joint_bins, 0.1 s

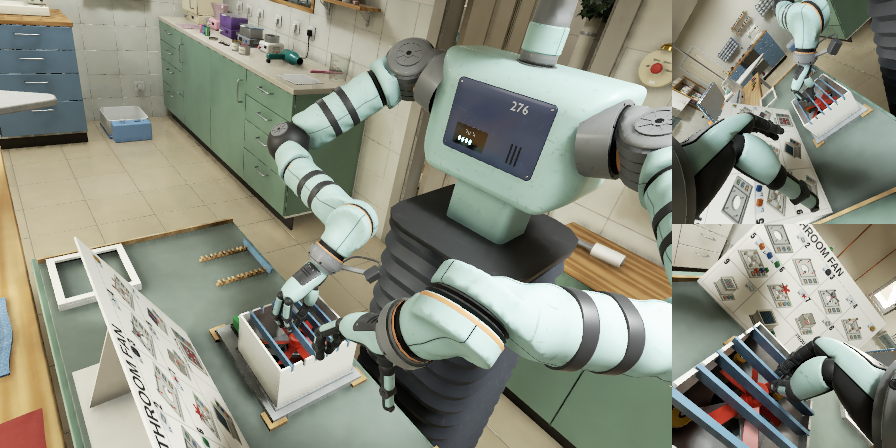R joints 47 32 -74 108 43 -102 122, 428 -62 969, 8 1 -100, 99 -8 8, 0, tips 13 33 104, 18 45 105, 4 46 105. L joints 59 49 -51 81 125 -82 -27, 506 152 1105, 0 0 -100, -9 100 0, 81, tips 13 10 103, 18 -89 104, 3 -90 105. Torso joints 416. Base. Camera 797 367 1512, -62 -60 -51, -75 65 14

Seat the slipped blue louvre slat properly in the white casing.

127 128 127 127 127 130 128 0 128 128 128 128 128 128 128 128 128 128 128 128 128 128 128 128 255 128 128 128 128 128 128 128 128 128 128 128 128 128
